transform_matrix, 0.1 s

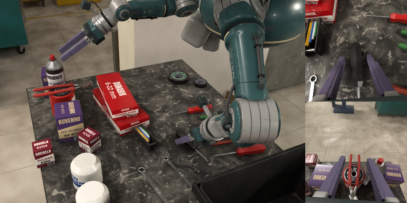R 537 137 241, 65 53 -55, 64 -77 0, 48. L 116 131 19, 54 -39 -74, -59 -81 0, 48. Camera -33 851 669, 28 -77 -57, -93 -36 2
right matrix: 0.421 0.637 0.646 0.537 0.348 -0.771 0.533 0.137 0.838 0.000 -0.546 0.241; gripper: 0.048
left matrix: 0.599 -0.588 0.543 0.116 -0.437 -0.809 -0.394 0.131 0.671 -0.001 -0.741 0.019; gripper: 0.048

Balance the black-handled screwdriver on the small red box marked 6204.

left matrix: 0.600 -0.589 0.541 0.117 -0.438 -0.808 -0.394 0.131 0.669 -0.001 -0.743 0.018
